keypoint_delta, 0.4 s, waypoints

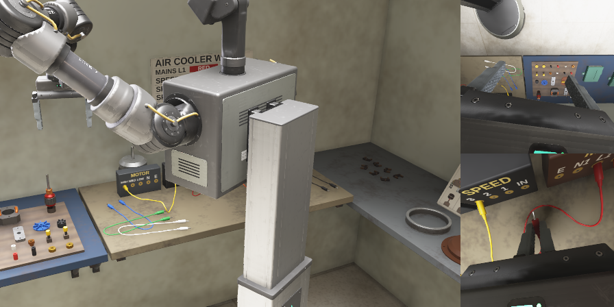R -94 899 1883, -16 91 37, 92 -1 40, 11. L -415 463 1267, 0 100 0, -97 0 -22, 110. Base. Camera 969, 1 39 92, 100 -2 0

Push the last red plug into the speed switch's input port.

R500503502500498500491499499 L499500500 B500500500
